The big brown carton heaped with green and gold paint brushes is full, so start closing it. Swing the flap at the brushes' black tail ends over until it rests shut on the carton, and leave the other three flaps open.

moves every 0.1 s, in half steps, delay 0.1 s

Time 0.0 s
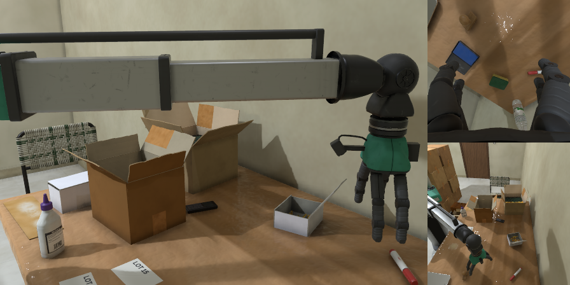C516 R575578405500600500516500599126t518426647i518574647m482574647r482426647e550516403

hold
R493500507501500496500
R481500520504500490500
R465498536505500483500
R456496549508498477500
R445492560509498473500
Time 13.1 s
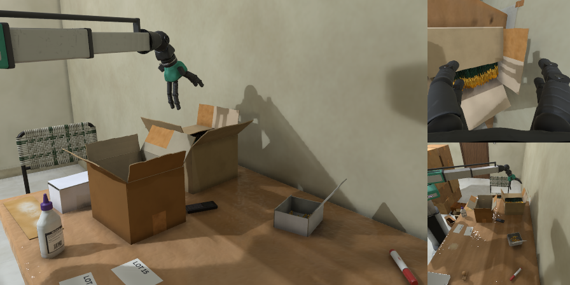C516 R474556629536586536561449561126t518426647i518574647m482574647r482426647e441503584

done
